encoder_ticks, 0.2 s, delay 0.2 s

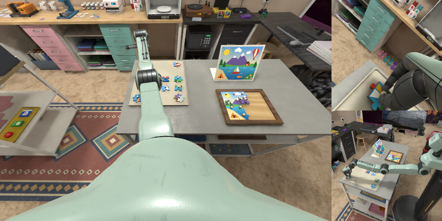R joints -11 72 31 -2 -66 2, 922 169 38, 0 0 -100, 99 16 0, 0, tips 19 42 148, 22 67 150, 8 52 82, -14 48 73. Torso joints 406. Base. Head 0 57. Camera 99 -16 574, 54 1 -84, 0 -100 -1
1921,2862,2397,2027,1302,2066,0,19,42,148,22,67,150,8,52,82,-14,48,73,406,0,0,2048,2048,2700

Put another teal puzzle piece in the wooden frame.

1921,2863,2398,2027,1299,2066,0,20,54,145,24,55,146,8,52,77,-14,50,69,407,0,0,2048,2047,2700
